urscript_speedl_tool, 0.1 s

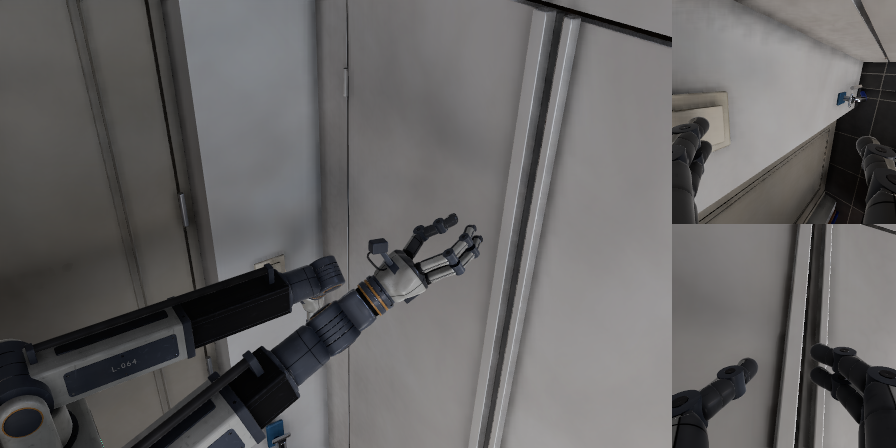R 181 549 826, 80 -49 36, 32 -15 -93, 46, tips 0 -32 145, 12 31 146, -12 31 146. L -109 1014 1209, -32 78 54, 40 63 -66, 126, tips 0 75 145, 12 -74 147, -12 -74 147. Camera 2000, -1 54 84, 100 1 0

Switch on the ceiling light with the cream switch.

speedl(in_tool([0.036, 0.040, 0.086, -0.75, 0.51, 1.04]), a=5) # right
rq_move(160) # right
set_thumb([0.000, 0.000, 0.000]) # right
set_index([0.000, 0.000, 0.000]) # right
set_middle([0.000, 0.000, 0.000]) # right
speedl(in_tool([0.000, 0.000, 0.000, 0.00, 0.00, 0.00]), a=5) # left
rq_move(0) # left
set_thumb([0.000, 0.000, 0.000]) # left
set_index([0.000, 0.000, 0.000]) # left
set_middle([0.000, 0.000, 0.000]) # left
